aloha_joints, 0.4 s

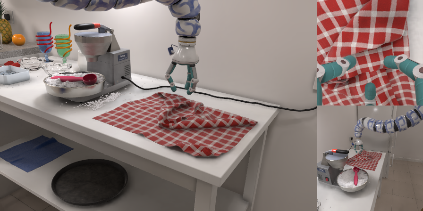R joints 52 11 -25 15 -40 -34 25, 735 -426 92, -1 0 -100, 59 -81 -1, 48, tips 0 -32 147, 27 16 147, -28 16 146. Torso joints 827. Camera -137 -893 406, 78 51 -36, 56 -83 3
[0.912, 0.194, -0.433, 0.260, -0.706, -0.593, 0.433, 0.34, 0.000, -0.032, 0.147, 0.027, 0.016, 0.147, -0.028, 0.016, 0.146, 0.827]

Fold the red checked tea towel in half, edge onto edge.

[0.908, 0.205, -0.409, 0.250, -0.645, -0.586, 0.790, 0.34, 0.000, -0.032, 0.146, 0.028, 0.016, 0.147, -0.028, 0.016, 0.146, 0.827]
